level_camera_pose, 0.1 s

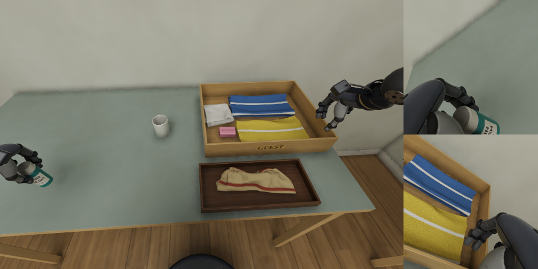R 387 379 390, -1 100 0, 11 0 99, 40, tips 15 20 124, 24 74 125, 7 75 125, -10 40 66, -21 39 59. L -471 428 236, 0 100 0, 27 0 -96, 28, tips 15 -25 124, 24 -69 125, 6 -67 125, -10 -43 56, -22 -42 51. Base. Head 0 49. Camera 573, 0 75 66, 100 0 0
R597595347499600500511500599040t500500500i500500500m500500500r500500500l500500500 L382607309500600500527500404028t500500500i500500500m500500500r500500500l500500500 B500500500 E500500

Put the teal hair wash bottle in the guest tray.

Rt500501500m500500501l500499500 L393604314500600500524500403013t502484496i499509498m500506498
